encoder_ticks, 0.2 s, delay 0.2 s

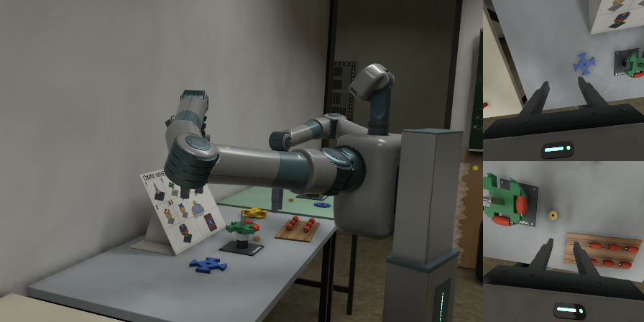R joints 104 27 -100 120 -82 80 -112, 484 -67 126, 0 0 -100, 40 -92 0, 52. L joints 116 80 -87 125 -70 110 -112, 400 444 263, 0 0 -100, 34 -94 0, 75. Torso joints 655. Base. Camera -627 1360 540, 67 -73 -13, -73 -68 4
3227,2352,905,3416,1119,2958,778,52,3363,2959,1056,3465,1255,3298,778,75,655,0,0,2048

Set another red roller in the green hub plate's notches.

3195,2498,861,3427,1060,2950,625,52,3363,2959,1056,3465,1254,3298,777,75,655,0,0,2048
